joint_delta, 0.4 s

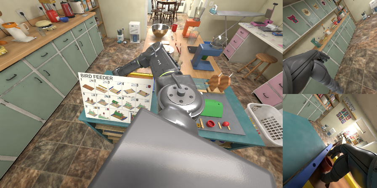R joints 82 61 -119 81 33 -65 106, 529 -532 37, -1 -28 -96, 56 -80 22, 54, tips 12 6 104, 20 72 105, 5 72 105, -9 34 55, -18 32 50. L joints 91 62 -95 125 43 -56 64, 532 172 236, 25 -7 -97, -93 25 -26, 81, tips 13 10 103, 18 -89 104, 3 -90 105, -11 -90 102, -24 -88 86. Torso joints 800. Base. Head -60 52. Camera 90 -65 603, 31 -53 -79, -87 -50 0

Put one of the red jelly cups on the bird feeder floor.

R513508508494548513466506t504497500i499501500m500501500r500500499l500500499 L502501501502502499500500 T499 B500500500 E500500
